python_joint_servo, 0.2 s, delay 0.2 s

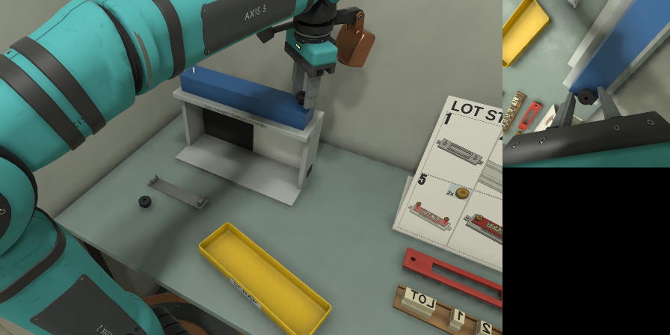R joints 21 -14 103 0 90 28, 487 -160 253, 1 0 -100, 75 66 0, 42. Camera -112 -262 627, 68 24 -69, 34 -94 2
arm.servo_j([0.360, -0.238, 1.800, 0.000, 1.569, 0.487])
arm.gripper.move(0.042)

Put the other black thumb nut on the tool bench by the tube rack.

arm.servo_j([0.360, -0.238, 1.800, 0.000, 1.569, 0.486])
arm.gripper.move(0.037)
